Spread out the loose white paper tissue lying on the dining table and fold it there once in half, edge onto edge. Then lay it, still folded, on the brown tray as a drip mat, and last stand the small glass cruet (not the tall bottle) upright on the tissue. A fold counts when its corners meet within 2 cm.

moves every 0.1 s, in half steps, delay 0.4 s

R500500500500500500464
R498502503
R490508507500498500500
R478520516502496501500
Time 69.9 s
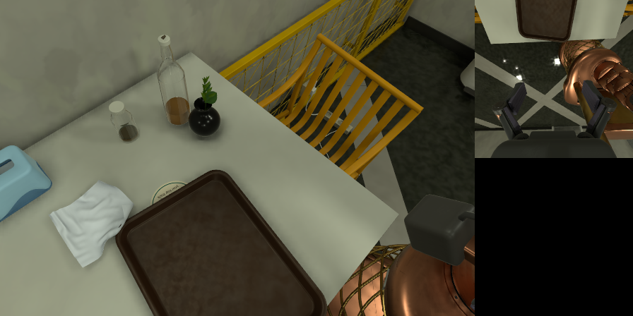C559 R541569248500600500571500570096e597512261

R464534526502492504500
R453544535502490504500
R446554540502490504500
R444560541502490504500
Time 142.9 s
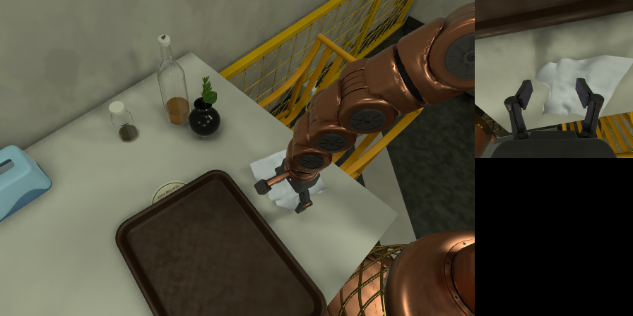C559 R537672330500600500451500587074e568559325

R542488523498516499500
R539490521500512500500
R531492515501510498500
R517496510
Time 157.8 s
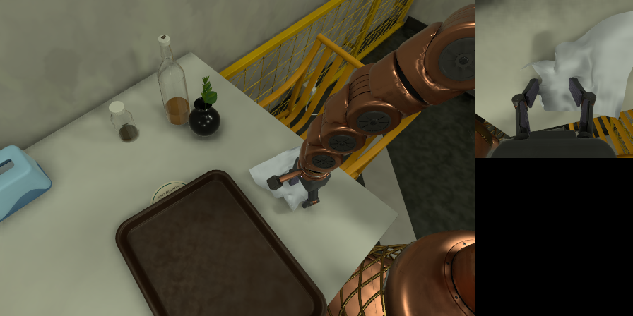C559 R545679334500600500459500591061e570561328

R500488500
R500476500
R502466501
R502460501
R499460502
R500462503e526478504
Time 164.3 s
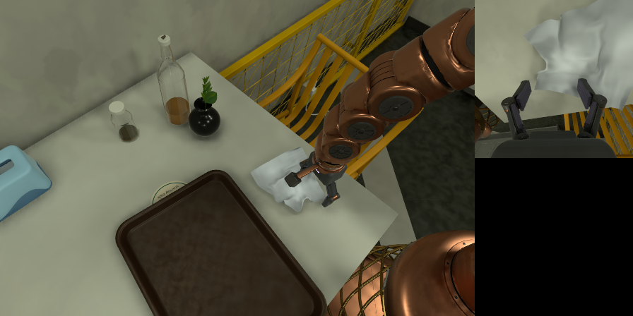C559 R554675336502600497449504586082e580559333

R493462503502510501500
R489466502502512501500
R485468504503512502500
R486474502504508501500
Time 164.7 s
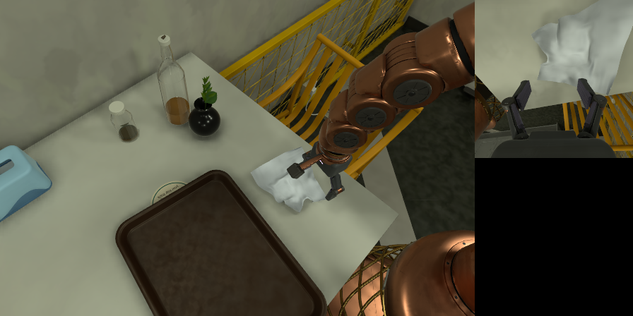C559 R554666337502600497449503586082e585553331

R490484500503506500500
R494492501
R499498502
hold
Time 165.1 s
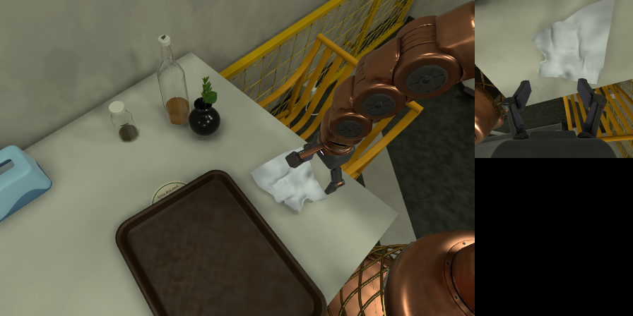C559 R552658337500600499456501590082e587548328

hold
hold
R500500500499504502460
R498500499499508502460
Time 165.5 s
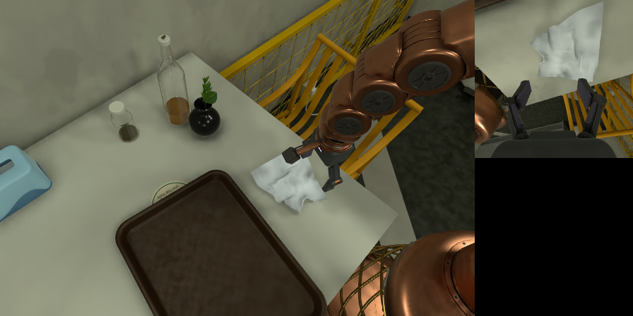C559 R550656337500600500458500591082e587547327

R498500499500512500460
R497500498498518499460
R497502498497526500460
R497506498497532500460
R496508495497534500461
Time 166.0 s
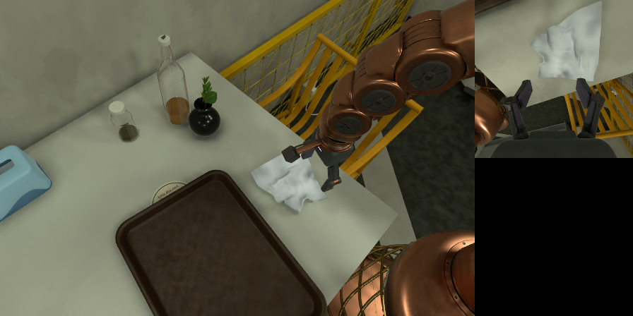C559 R550656337500600500462500593075e587547327

R496508495497534500500
R496510495497534500500
R495512496497534500500
R496514495497534500500
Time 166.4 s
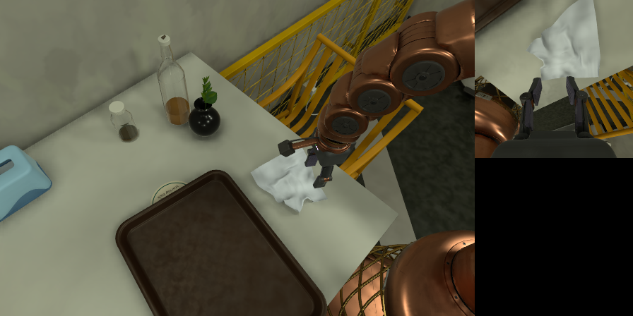C559 R549657336500600498481502598041e585547326

R496516495497536500500
R496518492497536500500
R496520492497534500500
R496522495497534500500
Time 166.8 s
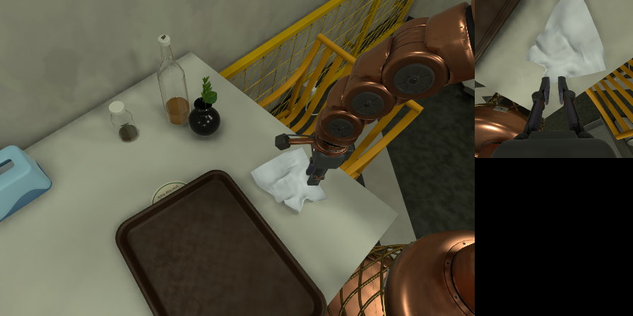C559 R548659335499600496506504600015e583548325

R497524498497534500500
R498524496498528499500
R499526494500520500500
R497534493500512500500
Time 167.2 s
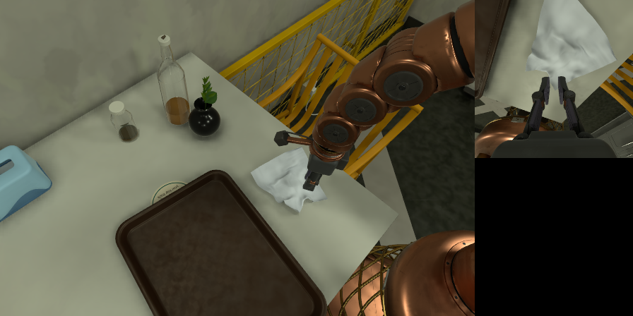C559 R548663334498600495531506595015e580549325

R495542494
R495540494
R501534496
R502524497
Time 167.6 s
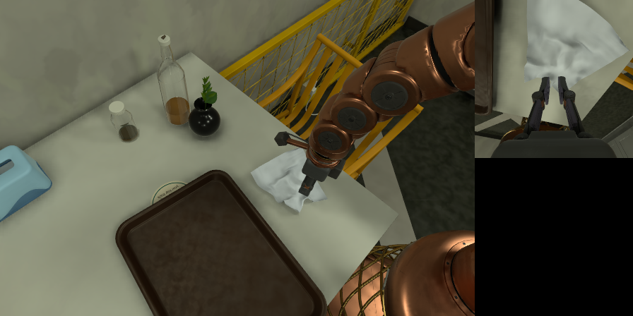C559 R547669333497600494548506587015e576553325

R498514499
hold
R497508500
hold
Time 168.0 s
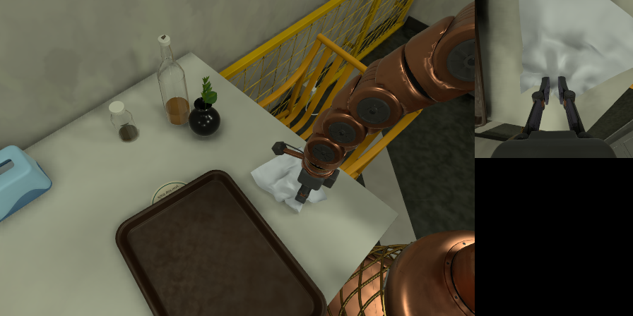C559 R546677332497600494549507587015e571559326

hold
hold
hold
hold
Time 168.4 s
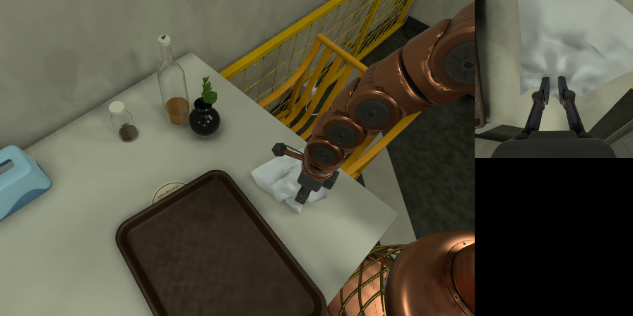C559 R546677332497600495550506587015e570559326

hold
hold
hold
hold
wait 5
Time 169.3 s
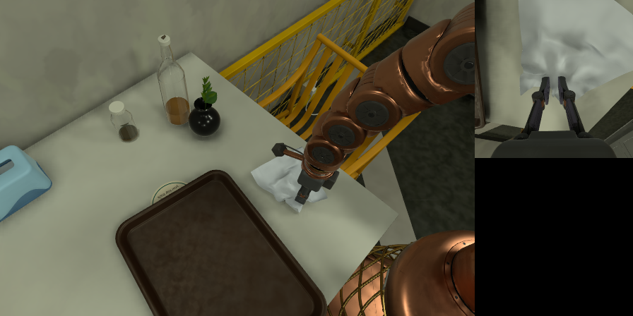C559 R546677332497600495550506587015e570559326

hold
hold
hold
hold
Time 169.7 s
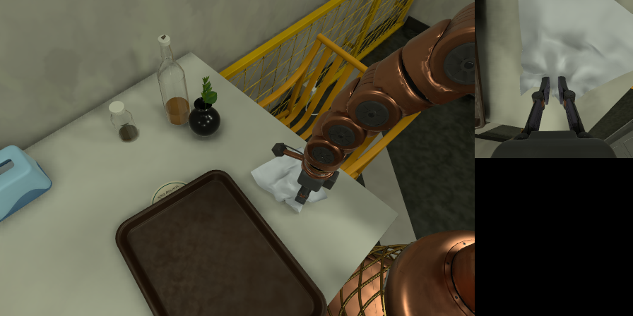C559 R546677332497600495550506587015e570559326

hold
hold
hold
hold
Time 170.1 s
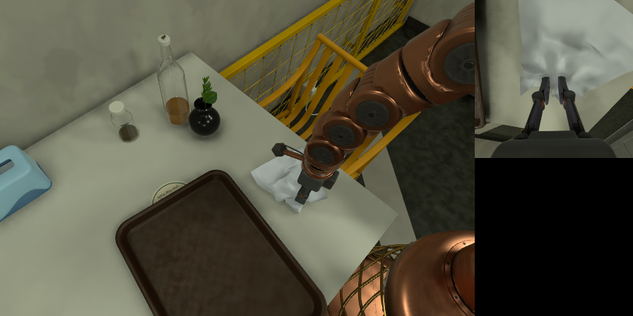C559 R546677332497600495550506587015e570559326

hold
hold
hold
hold
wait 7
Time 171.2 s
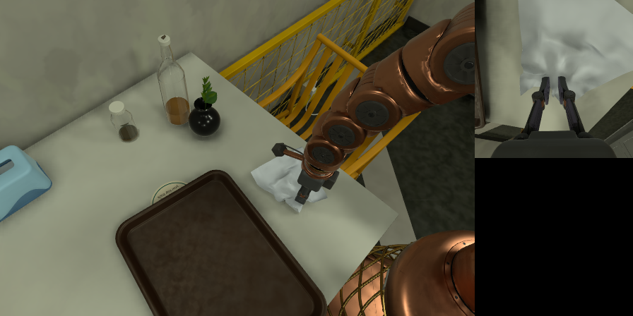C559 R546677332497600495550506587015e570559326

hold
hold
hold
hold
hold
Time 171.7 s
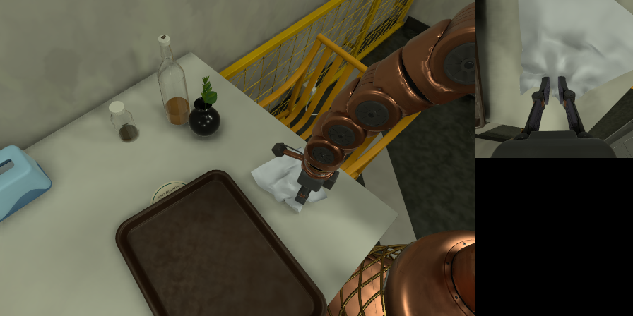C559 R546677332497600495550506587015e570559326

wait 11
R491508489500500500540
R486508478503500500540
R486508475503498500540
R488510479502498501540
R488512482500500500540
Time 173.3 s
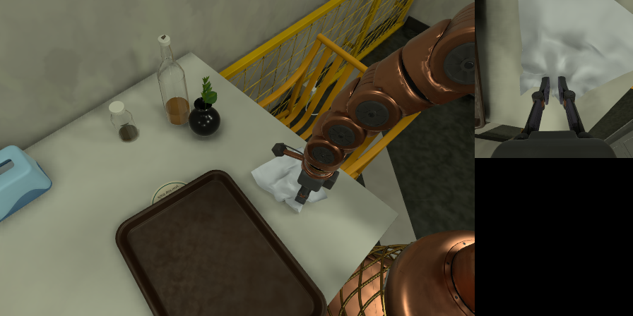C559 R546677332497600495550506587015e570559326

R488512482500500500540
R489514485500500500538
R492516487
R495514494
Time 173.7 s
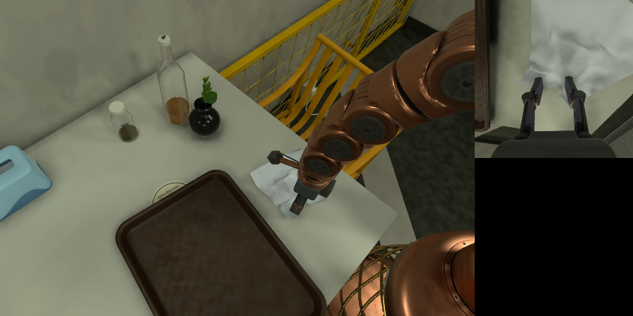C559 R544678327498600498549503587045e567559320

R498510496
hold
hold
hold
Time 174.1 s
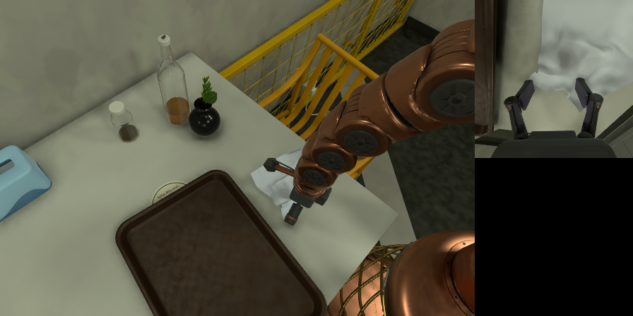C559 R542680324499600499549501587080e563560316

hold
hold
hold
hold
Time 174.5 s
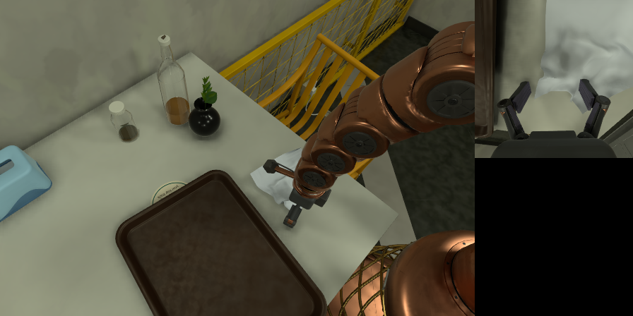C559 R542681324499600498549502587087e563561316

hold
R497498500
R497492500
R500486500
R500480500
R500474500
R500472500
R500482500
R498494499
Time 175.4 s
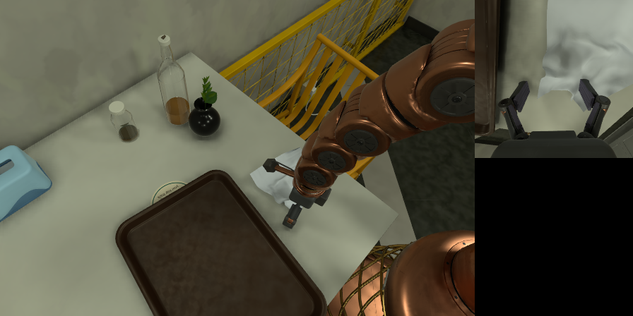C559 R542679324499600498549502587088e563560316

hold
hold
hold
R500494503500500500481
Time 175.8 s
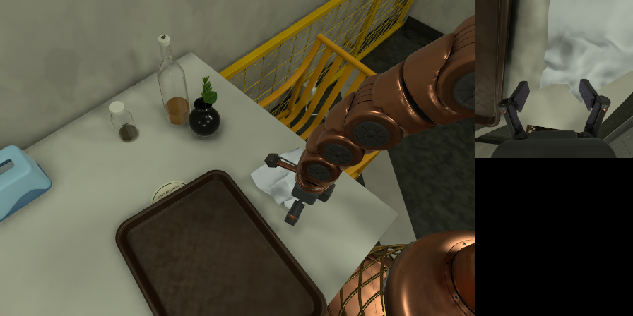C559 R542674324498600498549503587088e566556315

R500484503
R500472500
R500468500
R500474500498508499500
R502482501500516500500
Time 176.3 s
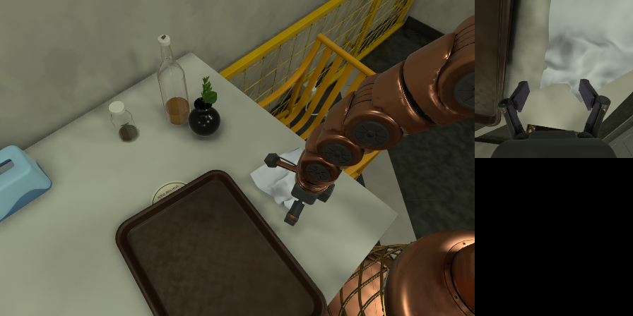C559 R542673324498600498549503587086e566556315

R504490501501522498500
R506492502501528498500
R509494504501530498500
R514494505501530498500
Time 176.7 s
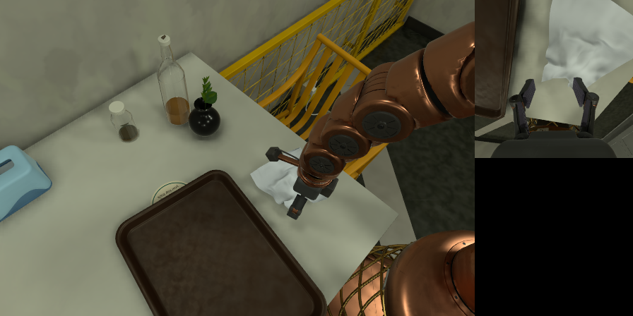C559 R542668324498600498551503586069e569552314

R515496506501528498500
R517498507501528498500
R517498507501528498500
R515498506501526498500
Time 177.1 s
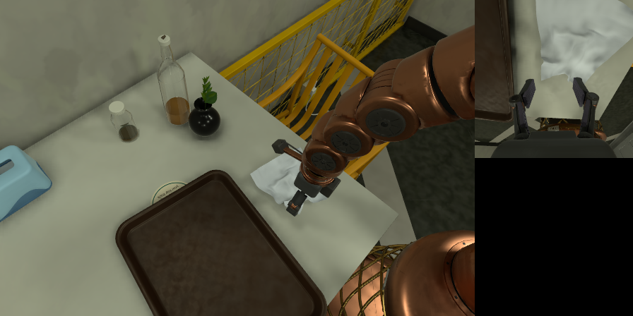C559 R543666324499600499566502575069e570550311

R511498505500518500500
R508498503500512500500
R503500502
R502500501
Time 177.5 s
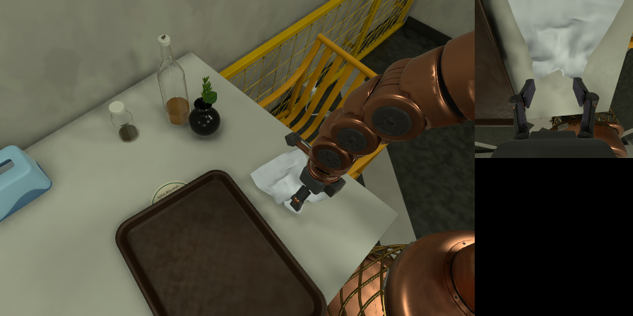C559 R547665326500600500581500559069e571549309

hold
hold
hold
R500506500500500500491
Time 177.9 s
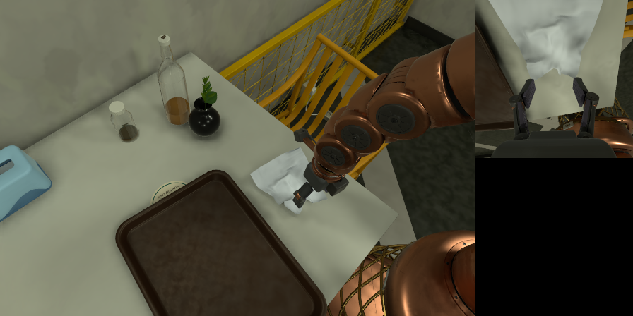C559 R548665326500600500586500551069e572549309

R500514500
R502524501
R502530501500498500500
R502534501
R503534500
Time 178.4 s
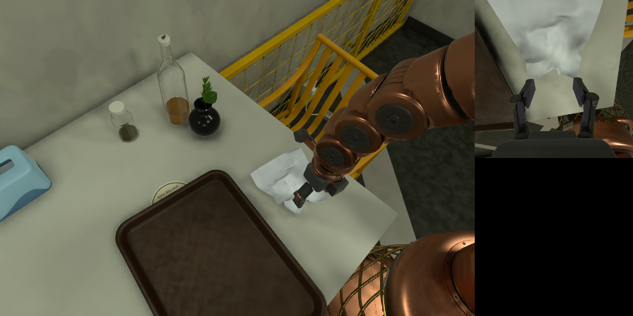C559 R548666327500600500586500551067e572549309

R503532500
R500530500500498500500
R500526500
R503520500
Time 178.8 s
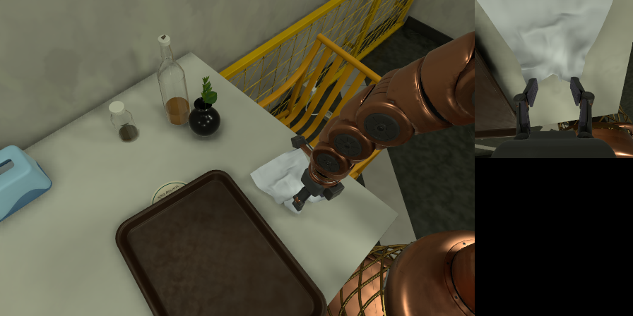C559 R549672327500600500586500551060e569554311

R504510498
hold
hold
hold
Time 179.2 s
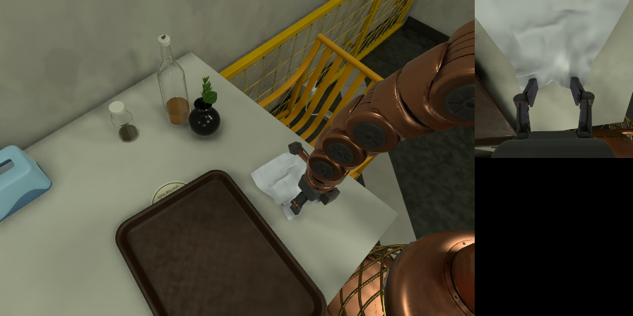C559 R548678327500600500585500552060e566558314

R502508501500500500536
R502514501
R502518501
R500520500
R500518500
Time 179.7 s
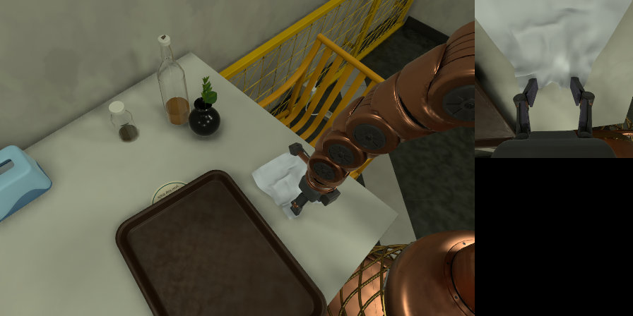C559 R549678327500600500585500552060e565559314

R501514498
hold
R502502501
hold
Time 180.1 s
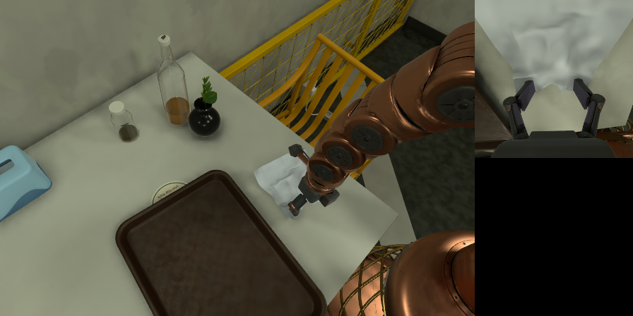C559 R549680327500600500585500552081e565560315

hold
R500504500
hold
hold
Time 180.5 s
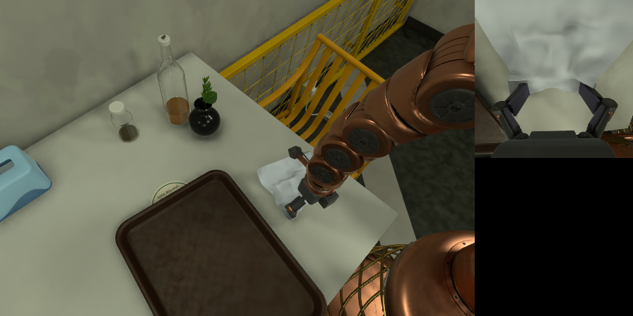C559 R549682327500600500585500552095e564561315

hold
R500502503500496500500
R501502506500492500500
R501502506500488500500
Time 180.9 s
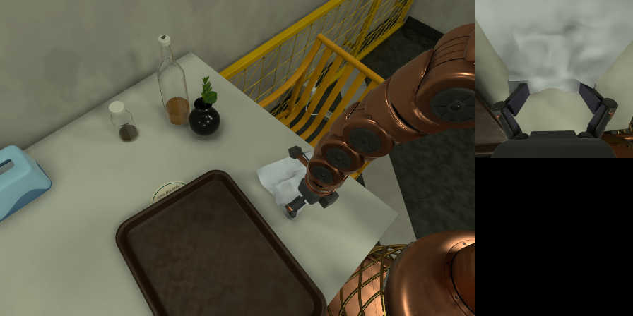C559 R549682327500600500585500552095e564562316

R501502506500484500500
R501502508500484500500
R500502510501484498500
R501502508501486498500
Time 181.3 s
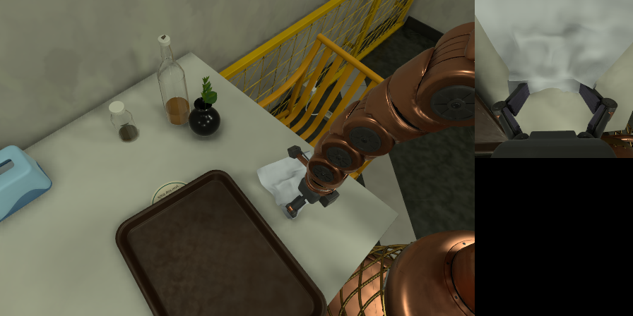C559 R549682327500600500583500556095e564561316

R503502507500488500500
hold
hold
hold
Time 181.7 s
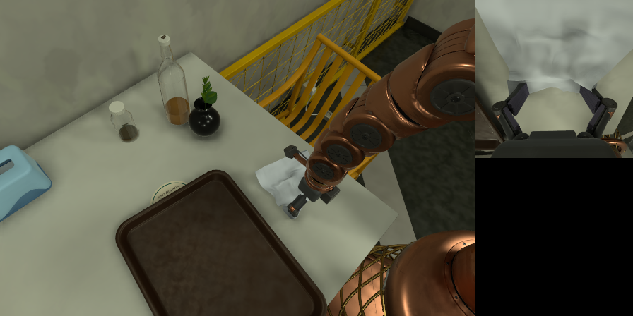C559 R549682329500600500576500565095e565561318

R500498500
R500494500
R500484500
R500474503
R500464503
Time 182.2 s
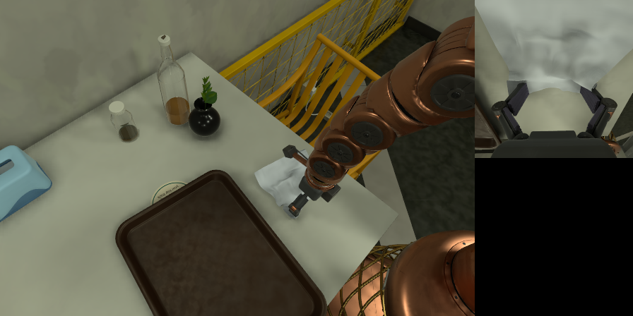C559 R549682330500600500574501567095e566561319

R502462501
R500460500
R499460502
R496460505500494500500
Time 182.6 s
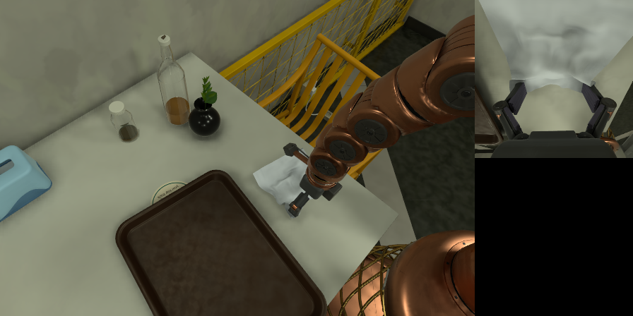C559 R549678330500600500574500567096e567559318

R498462506500490500500
R499464509500484500500
R501466513500480500500
R503466520500478497500
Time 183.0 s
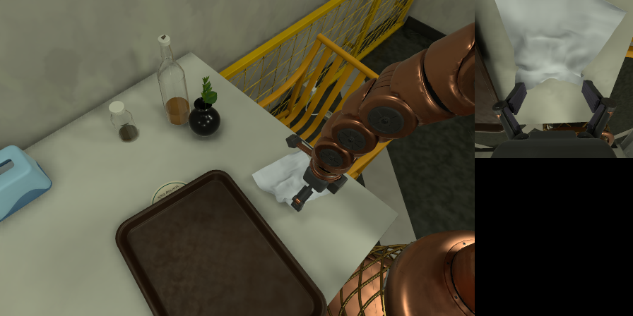C559 R549670330500600500574500568096e571553315

R506466522500476497500
R507466525500476500500
R509468526500478500500
R510472527500480500500
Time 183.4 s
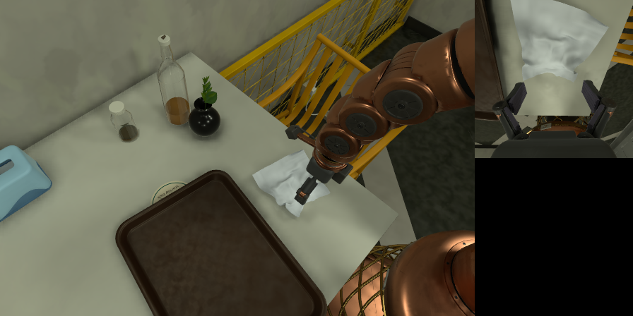C559 R549662332499600500566500575096e576547315

R507478525500482500500
R506484519500488500500
R503492512501494498500
R504496505
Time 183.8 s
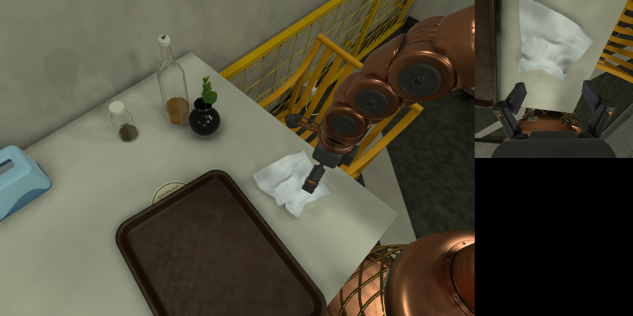C559 R551655337500600500552500585096e582543318

R502500501500498500500
hold
hold
hold
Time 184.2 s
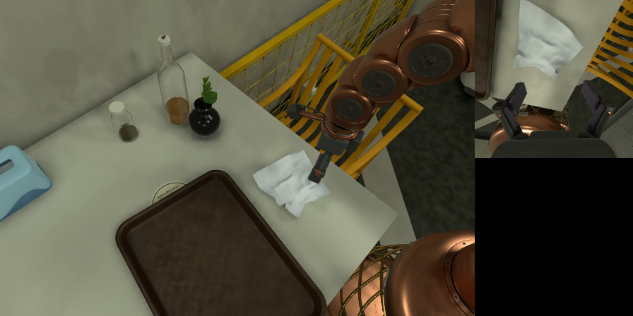C559 R552651341500600500544500590096e585542320

R498500499500498500474
R496500499500494500500
R493502500500488500500
R490502500500482500500
R487504498500474500500
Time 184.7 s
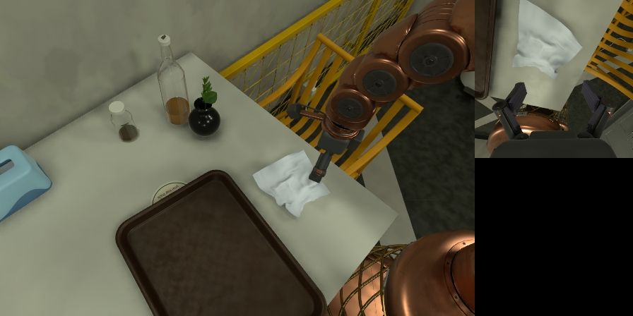C559 R552651341500600500543500590096e585542321

R486506499500468500500
R483510500500466500500
R484512501500464500500
R484516501500464500500
